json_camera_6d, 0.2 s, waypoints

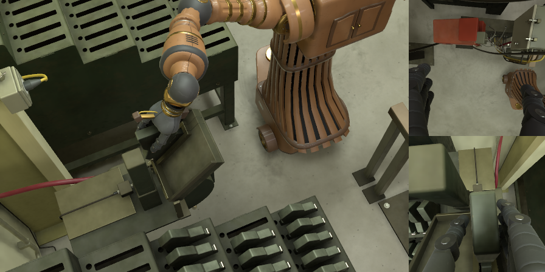R -141 9 1546, -39 54 75, -38 -83 40, 45, tips 0 -21 156, 23 39 157, 0 41 157, -23 38 157. L 1213 -537 1747, 12 57 82, -92 37 -12, 126, tips 0 76 145, 23 -74 147, 0 -74 147, -23 -74 147. Camera 2698, -5 -43 -90
{"right": {"position": [-0.141, 0.009, 1.546], "rotation": [-0.842, 0.126, -0.524, -0.375, -0.834, 0.404], "gripper": 0.045, "thumb": [0.000, -0.021, 0.156], "index": [0.023, 0.039, 0.157], "middle": [0.000, 0.041, 0.157], "ring": [-0.023, 0.038, 0.157]}, "left": {"position": [1.213, -0.537, 1.747], "rotation": [0.368, 0.738, -0.566, -0.922, 0.367, -0.121], "gripper": 0.126, "thumb": [0.000, 0.076, 0.145], "index": [0.023, -0.074, 0.147], "middle": [0.000, -0.074, 0.147], "ring": [-0.023, -0.074, 0.147]}}

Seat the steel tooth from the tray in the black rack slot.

{"right": {"position": [-0.141, 0.009, 1.546], "rotation": [-0.842, 0.126, -0.524, -0.375, -0.834, 0.404], "gripper": 0.007, "thumb": [0.000, 0.039, 0.130], "index": [0.023, 0.014, 0.157], "middle": [0.000, 0.009, 0.155], "ring": [-0.023, 0.014, 0.156]}, "left": {"position": [1.213, -0.537, 1.746], "rotation": [0.368, 0.738, -0.566, -0.922, 0.367, -0.121], "gripper": 0.126, "thumb": [0.000, 0.076, 0.145], "index": [0.023, -0.074, 0.147], "middle": [0.000, -0.074, 0.147], "ring": [-0.023, -0.074, 0.147]}}
